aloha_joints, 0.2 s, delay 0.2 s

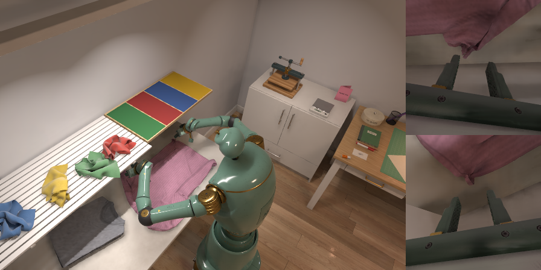R joints 84 40 -71 103 78 -98 -75, 635 -191 878, 55 0 -83, 22 96 14, 44. L joints 79 46 -67 101 67 -85 -117, 665 243 872, 65 0 -76, 20 96 17, 44. Torso joints 215. Base. Camera -226 936 2302, 36 -61 -70, -82 -57 8
[1.378, 0.799, -1.170, 1.756, 1.171, -1.486, -2.045, 0.40, 1.461, 0.700, -1.232, 1.802, 1.353, -1.715, -1.316, 0.40, 0.215, 0.000, 0.000, 0.000]

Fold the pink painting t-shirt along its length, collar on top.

[1.370, 0.858, -1.164, 1.821, 1.218, -1.509, -2.016, 0.43, 1.461, 0.701, -1.232, 1.803, 1.353, -1.716, -1.316, 0.40, 0.215, 0.000, 0.000, 0.000]
